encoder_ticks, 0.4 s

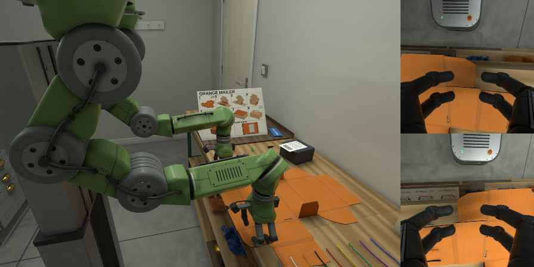R joints -6 -38 77 52 41 -111 -49, 411 -142 903, 0 9 -100, -2 100 9, 39, tips 19 -28 131, 18 28 131, -18 27 130, -18 -28 131. L joints 1 -36 69 61 44 -116 -51, 408 180 903, 0 -9 -100, -2 100 -9, 39, tips 18 28 131, 18 -28 131, -18 -28 130, -18 28 131. Torso joints 836. Base. Camera 156 -592 1464, 17 89 -42, 98 -20 -2
1983,1613,2926,2644,2516,786,1486,39,19,-28,131,18,28,131,-18,27,130,-18,-28,131,2060,1634,2837,2746,2548,731,1468,39,18,28,131,18,-28,131,-18,-28,130,-18,28,131,836,0,0,2048

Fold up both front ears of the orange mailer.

1981,1654,2846,2622,2473,873,1440,39,19,-28,131,18,28,130,-18,28,130,-18,-28,131,2053,1671,2760,2723,2496,823,1423,39,18,28,131,18,-28,130,-18,-27,130,-18,27,130,837,0,0,2048
